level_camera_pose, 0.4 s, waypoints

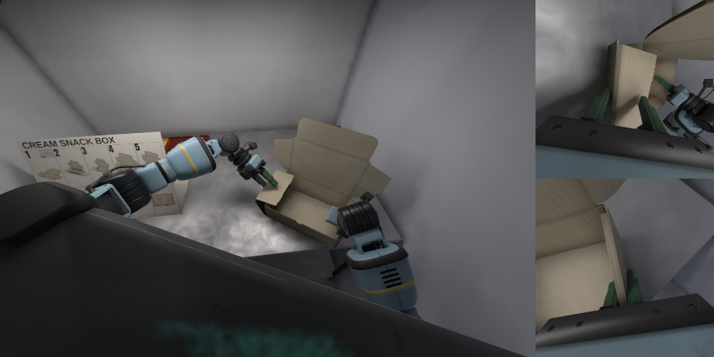R 253 570 276, 21 91 37, 87 0 -49, 9. L 7 520 410, 69 66 -28, 53 -74 -42, 51. Base. Head 18 50. Camera 603, 0 77 64, 100 0 0
R563643319521591537587500451009 L502630353569566472553426458051 B500500500 E500500

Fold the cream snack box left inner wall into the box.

R563643319521591537587500451007 L509631349563574476560434455055
